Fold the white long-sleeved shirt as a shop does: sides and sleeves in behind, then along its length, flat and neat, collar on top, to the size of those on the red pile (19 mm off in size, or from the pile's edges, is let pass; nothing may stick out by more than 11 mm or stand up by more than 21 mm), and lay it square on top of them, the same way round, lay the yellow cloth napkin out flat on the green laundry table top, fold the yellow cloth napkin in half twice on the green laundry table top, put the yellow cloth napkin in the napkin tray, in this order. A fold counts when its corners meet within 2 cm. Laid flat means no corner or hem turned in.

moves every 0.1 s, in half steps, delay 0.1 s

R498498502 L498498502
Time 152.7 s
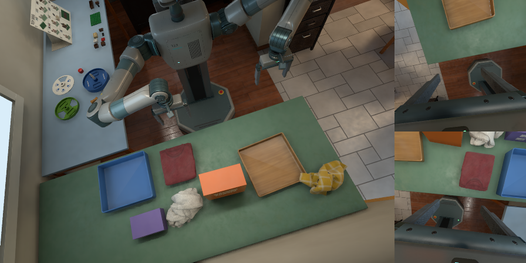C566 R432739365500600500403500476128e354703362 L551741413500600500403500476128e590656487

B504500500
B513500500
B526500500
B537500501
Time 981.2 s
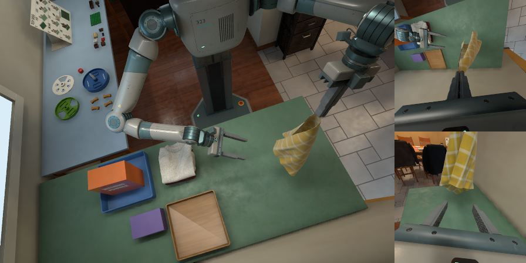C566 R514750325587548487485500401077e374708355 L566664324479593470594528522002e630647395

R502504496498496498495 L500498506497526484500e498470502
R502502496 L502496504497526484500
R500500498500496496500 L502498504497528484500
R500500498 L500496504497528484500
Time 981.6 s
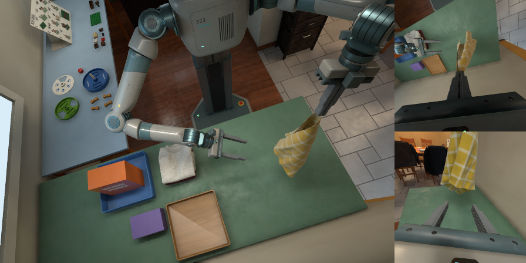C566 R514751324587547488487499401072e374707354 L566664325484594471598518505002e630643396

R500500496500498496500 L500496506497526484500
R500502500 L498496506496520488500e496486498
R500500502498498498503 L500498504498514492500
R500500504 L500498502498508496500
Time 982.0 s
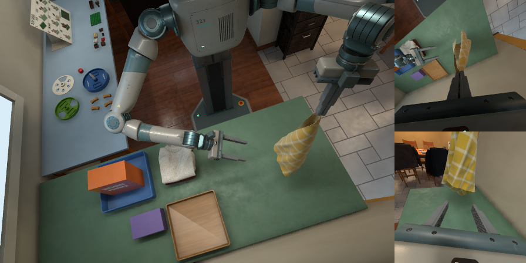C566 R515752323589545490489500401072e374705353 L566664326488595471599509489002e629641395

R500500504500500500495
hold
R500498502
hold
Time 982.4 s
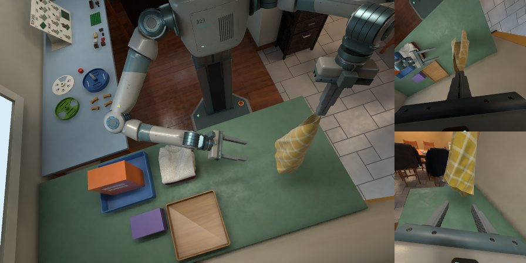C566 R515752323589545490489500401070e374705353 L567664325489595471599507486002e630640395

hold
hold
hold
hold
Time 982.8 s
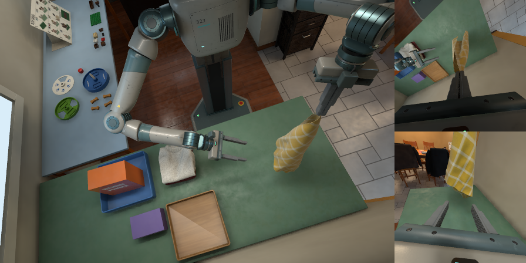C566 R515752323589545490489500401070e374705353 L567664325489595471599507486002e630640395

L500498504
R502498504
hold
L500498504
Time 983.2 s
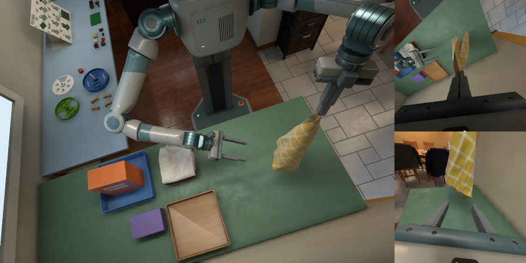C566 R515752323589545490489500401070e374705353 L567664326489595471599507486002e630640395

R502498504
hold
hold
hold
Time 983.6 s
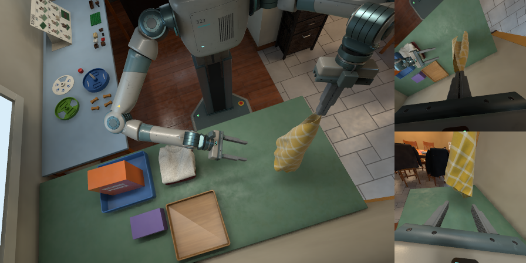C566 R515752323589545490489500401070e374705353 L567664326489595471599507486002e630640396

hold
hold
hold
hold
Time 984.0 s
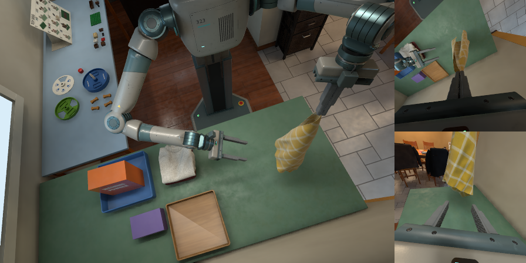C566 R515752323589545490489500401070e374705353 L567664326489595471599507486002e630640396

hold
hold
hold
hold
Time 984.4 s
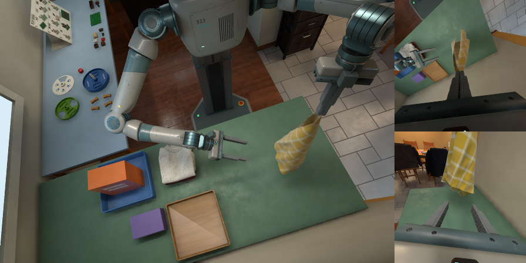C566 R515752323589545490489500401070e374705353 L567664326489595471599507486002e630640396

hold
hold
hold
hold
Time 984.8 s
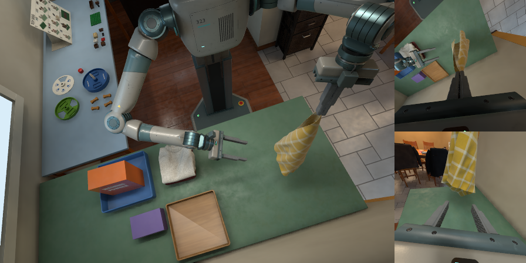C566 R515752323589545490489500401070e374705353 L567664326489595471599507486002e630640396

hold
hold
hold
hold
hold
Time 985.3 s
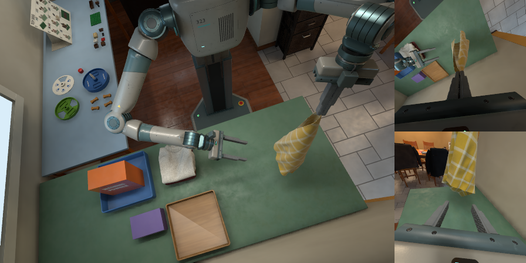C566 R515752323589545490489500401070e374705353 L567664326489595471599507486002e630640396

hold
hold
hold
hold
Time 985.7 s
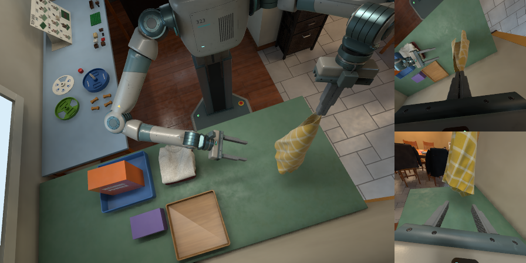C566 R515752323589545490489500401070e374705353 L567664326489595471599507486002e630640396

hold
hold
hold
hold
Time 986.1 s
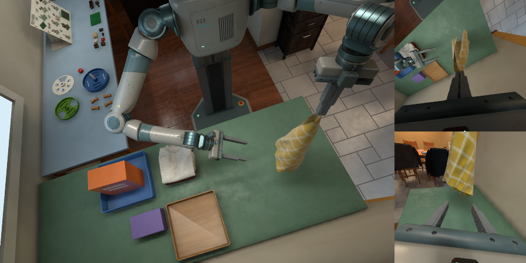C566 R515752323589545490489500401070e374705353 L567664326489595471599507486002e630640396

hold
hold
hold
hold
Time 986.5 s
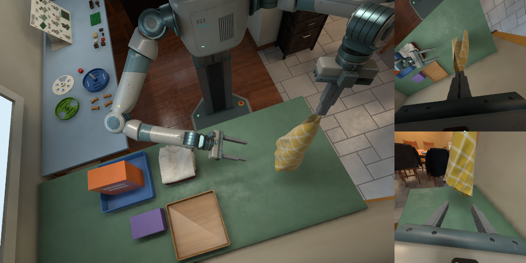C566 R515752323589545490489500401070e374705353 L567664326489595471599507486002e630640396

hold
hold
hold
hold
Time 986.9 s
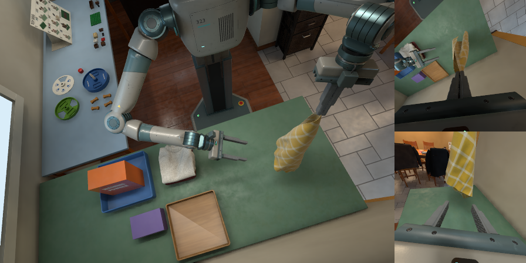C566 R515752323589545490489500401070e374705353 L567664326489595471599507486002e630640396

hold
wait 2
R498498504 L498498504500498500500
R498498504500502500504 L498498504500494502500e498494500
R500498506 L498498502502488504500
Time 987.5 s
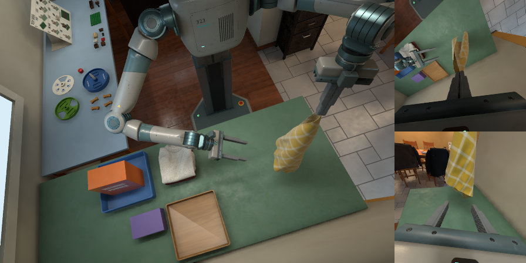C566 R515752323589545490489500401070e374705353 L567664326489595471599508487002e630640396

R502498508500504500503 L500498502502482506500
R504496508498506500500 L500496502502478506500
R504498510498508500504 L500498504502476506500
R504498510500508500500 L498498504504476506500
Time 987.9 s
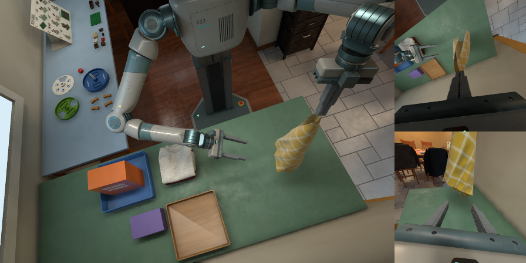C566 R515752324588545488486500401071e374708355 L567664326489595471599511497002e630639396

R504498510500508500500 L498498504504476508500
R502500508500508500500 L498498502504476508500
R502500508500508500503 L500500502502476508500
R502500510500508500500 L500498502502474506500
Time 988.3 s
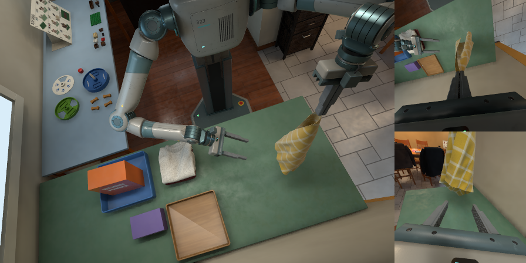C566 R516752326588545483482500402077e375714358 L567664326489595471598515512002e630639396

R502498510500508500500 L500498504502474506500
R502500510500508500500 L498496504502476508500
R504500510500508498500 L498498504502476508500
R504498510500508498500 L500498502504476508500
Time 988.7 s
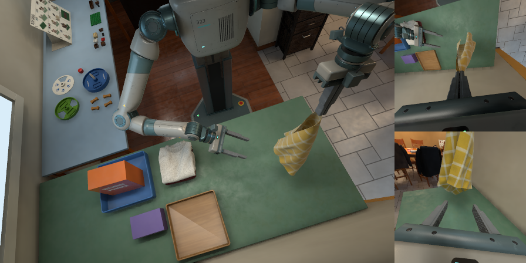C566 R516752327587546480477500403077e375719362 L567664326489595471594519527002e630639396

R502498510500508500503 L500498502504476506500
R502498508500508500500 L500498502504476506500
R504500508498508500500 L498498504502476506500
R504500508498508500500 L498498504502474508500
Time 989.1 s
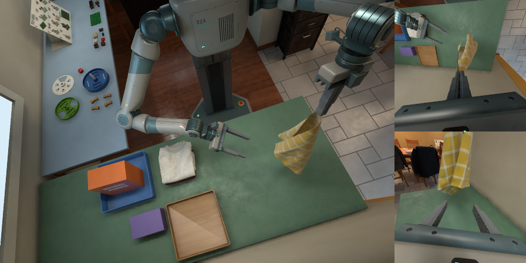C566 R517753328586545476472500404080e376724366 L567664326489595471588523541002e630639396

R504498508500508500503 L498498504502474508500
R504498508500508500500 L500498504504476508500
R504498506500508500500 L500498502504476508500
R502500508500506500500 L500500502504476508500
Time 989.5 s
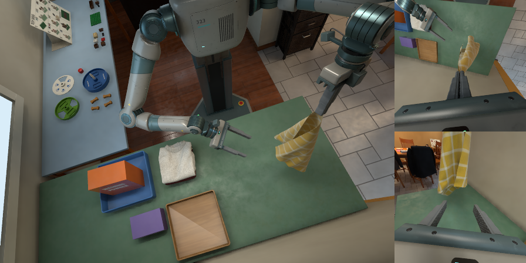C566 R517753329584545471468500405083e378728370 L567664326489595471580526554002e630639396

R502500508500508500500 L498500502502476506500e500494500
R502500508500508500500 L498498504502476506500
R502500510500508500504 L498496504502476506500
R502500508498508500500 L498498504502474508500
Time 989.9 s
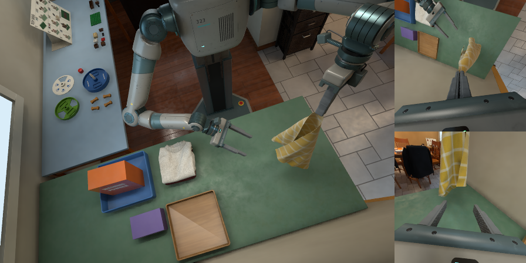C566 R518753330583545468464500407083e380731373 L567665326489595471570528566002e630638396

R502500508500508500500 L498498502504474508500
R502498508500508500500 L500498502504474508500
R502500510500506500500 L500498504504476508500
R502500510500506500500 L500498504502476506500
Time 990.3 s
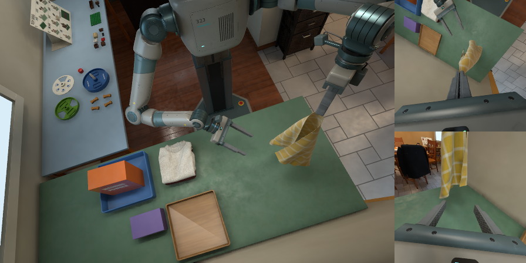C566 R518753332581546464460500409087e382735377 L567665326489595471557530576002e630638397

R502500508498506500505 L498498504502478506500
R500500508500506500500 L498498504502482504500
R500498506500504500497 L498496502502488504500
L498496502
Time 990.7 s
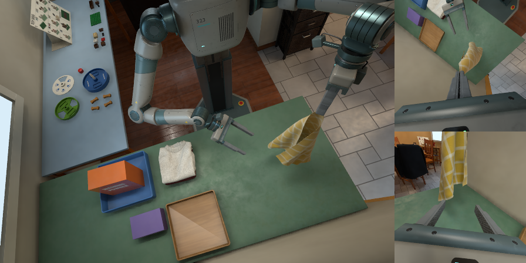C566 R519753333580546461457500410092e384738380 L567665326489595471546531583002e630638397

hold
hold
hold
hold
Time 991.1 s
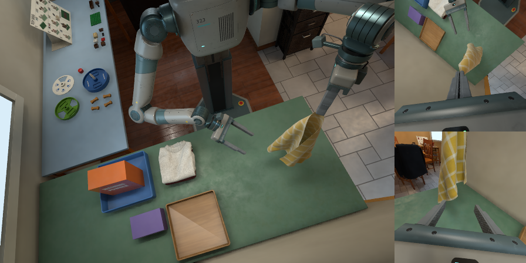C566 R519753333580546461456500410089e384739381 L567664326489595471544531584002e630638397

hold
hold
hold
hold
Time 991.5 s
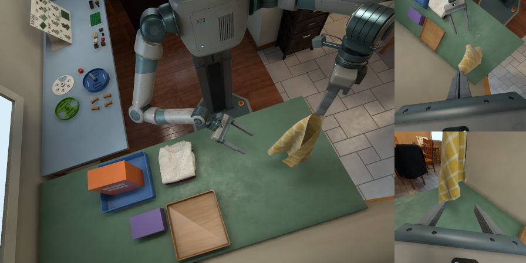C566 R519753333580546461456500410089e384739381 L567664326489595471545531584002e630638397

hold
hold
hold
hold
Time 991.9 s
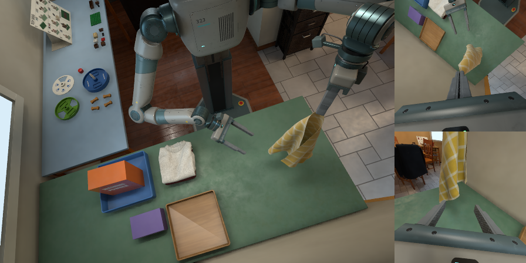C566 R519753333580546461456500410089e384739381 L567664326489595471545531584002e630638397

hold
hold
hold
hold
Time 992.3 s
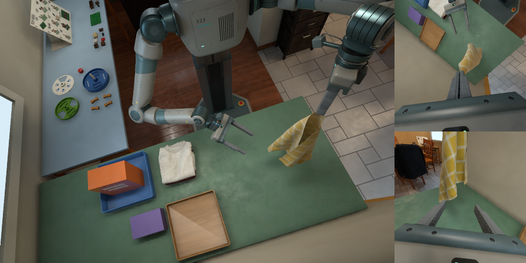C566 R519753333580546461456500410089e384739381 L567664326489595471545531584002e630638397

hold
hold
hold
hold
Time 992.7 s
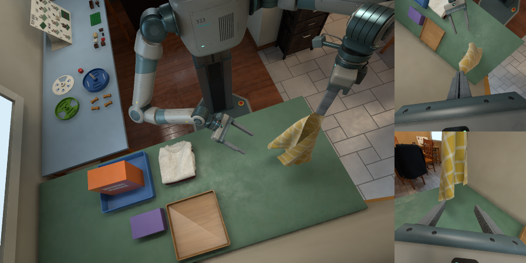C566 R519753333580546461456500410089e384739381 L567664326489595471545531584002e630638397

hold
hold
hold
hold
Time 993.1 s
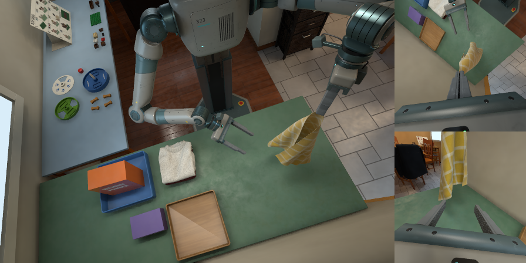C566 R519753333580546461456500410089e384739381 L567664326489595471545531584002e630638397

hold
hold
hold
hold
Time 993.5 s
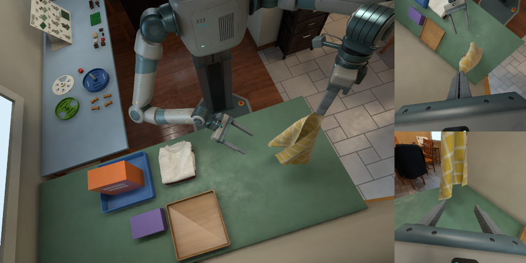C566 R519753333580546461456500410089e384739381 L567664326489595471545531584002e630638397

hold
hold
hold
hold
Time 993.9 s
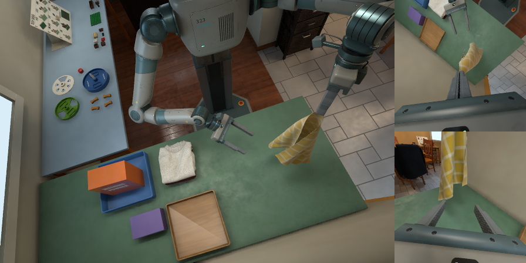C566 R519753333580546461456500410089e384739381 L567664326489595471545531584002e630638397

hold
hold
hold
hold
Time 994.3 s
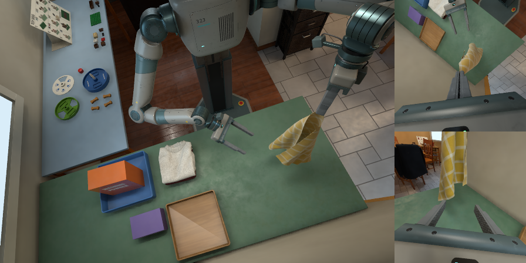C566 R519753333580546461456500410089e384739381 L567664326489595471545531584002e630638397

hold
hold
hold
hold
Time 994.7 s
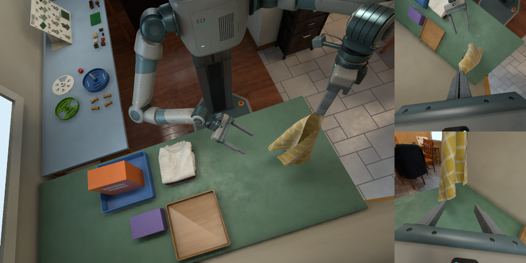C566 R519753333580546461456500410089e384739381 L567664326489595471545531584002e630638397

hold
hold
hold
hold
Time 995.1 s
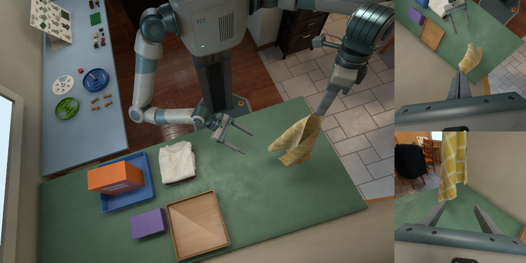C566 R519753333580546461456500410089e384739381 L567664326489595471545531584002e630638397

hold
hold
hold
hold
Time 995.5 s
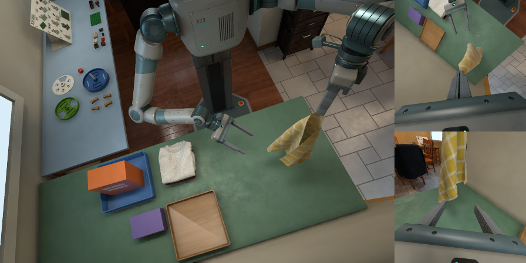C566 R519753333580546461456500410089e384739381 L567664326489595471545531584002e630638397

hold
hold
R506498498498500498497
R512498494498500498486
R527498485498500496500
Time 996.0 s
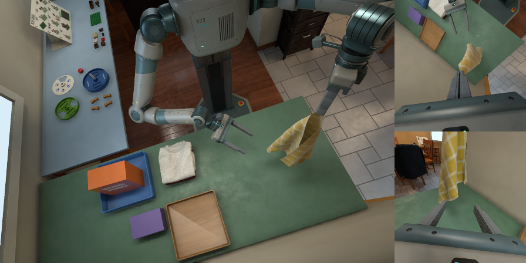C566 R519753332580545461456500410076e384739381 L567664326489595471545531584002e630638397

R537498477498500496489
R545496470498498494500
R549494468496498494488
R547496468496498494500
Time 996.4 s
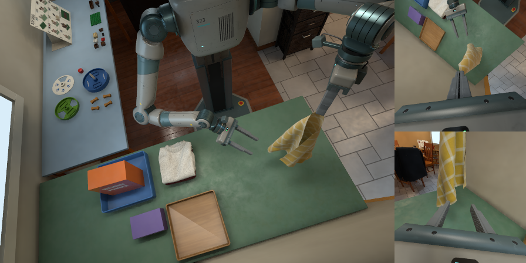C566 R526753328582542461457500410053e390740378 L567664326489595471545531584002e630638397

R549498472496498492488
R549500472496498492500
R551500472496498492490
R549500470496498494500
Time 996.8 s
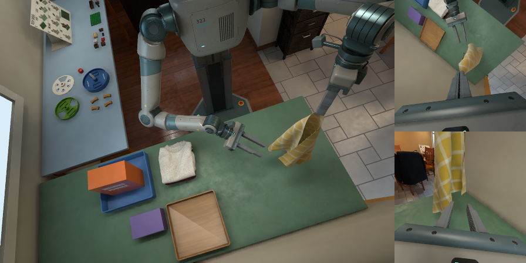C566 R535753323584538461458500409031e397741375 L567664326489595471545531584002e630638397

R545498470496498494496
R535498477
R525498485498500496500
hold
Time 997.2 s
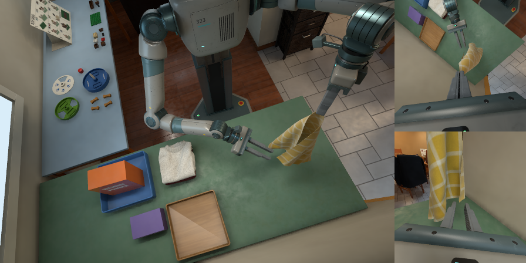C566 R543753317586534461459500409026e405741372 L567664326489595471545531584002e630638397

R504498500 L496498504
hold
hold
hold
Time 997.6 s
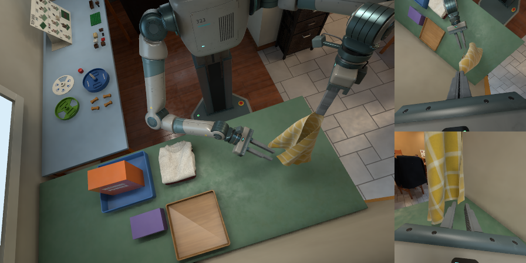C566 R544753317586534461459500409026e406741371 L567664326489595471545531584002e630638397

hold
hold
R496498502
hold
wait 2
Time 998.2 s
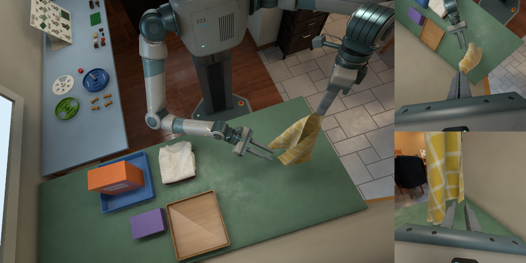C566 R544753317586534461459500409026e406741371 L567665326489595471545531584002e630638397

hold
hold
hold
hold
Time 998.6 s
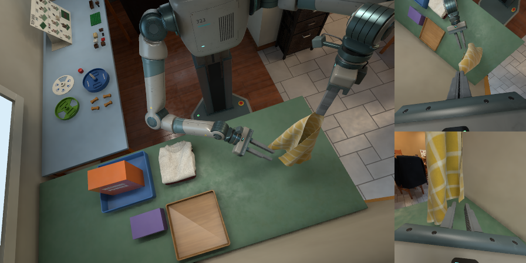C566 R544754317586534461459500409026e406741371 L567665326489595471545531584002e630638397

hold
hold
hold
hold
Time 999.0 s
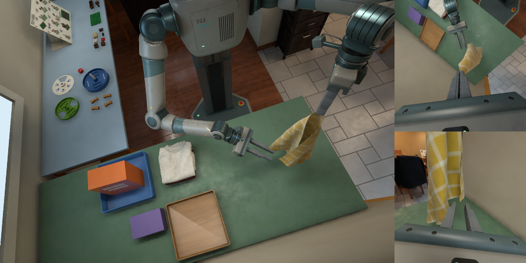C566 R544753317586534461459500409026e406741371 L567665326489595471545531584002e630638397

hold
hold
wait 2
R502498498
R508498494
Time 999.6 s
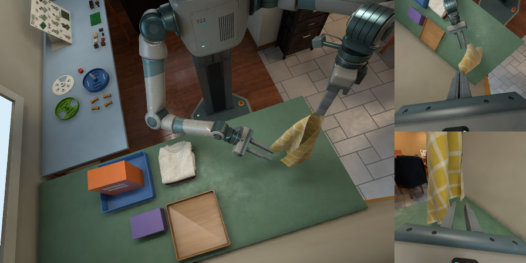C566 R544753317586534461459500409026e406741371 L567665326489595471545531584002e630638397

R518496491
R526496489500500500503
R533496485
R537496485500500500496
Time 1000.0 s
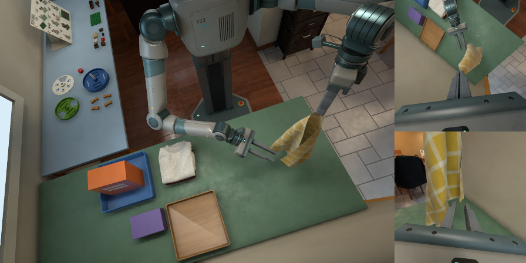C566 R547753315586534461459500409029e409741370 L567664326489595471545531584002e630638397

R537500483
R537500485
R537500483500500502500
R537498481
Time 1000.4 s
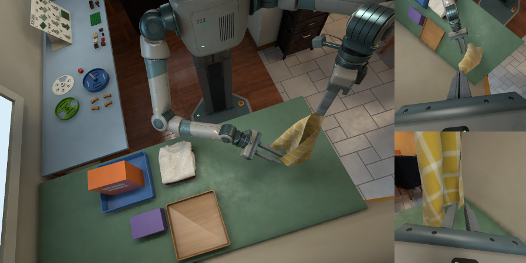C566 R553754312586534461459500409025e416740367 L567665326489595471545531584002e630638397

R535498481
R533498483
R524498489
R516496493500500500497
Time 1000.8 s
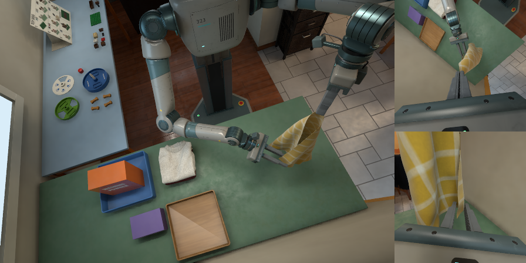C566 R560754309586534461459500409025e423738364 L567665326489595471545531584002e630638397

R508496496500500500509
hold
hold
hold
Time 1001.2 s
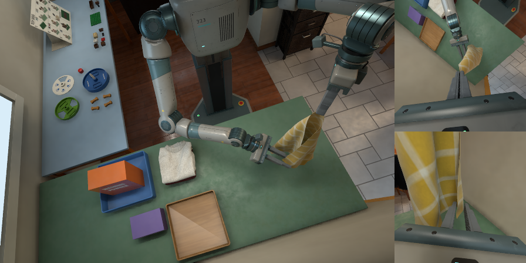C566 R563754307585535461459500409024e425738363 L567665326489595471545531584002e630638397

hold
hold
hold
hold
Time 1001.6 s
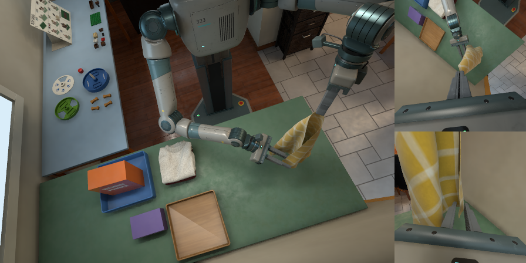C566 R563754307585535461459500409024e425738363 L567665326489595471545531584002e630638397

hold
hold
hold
hold
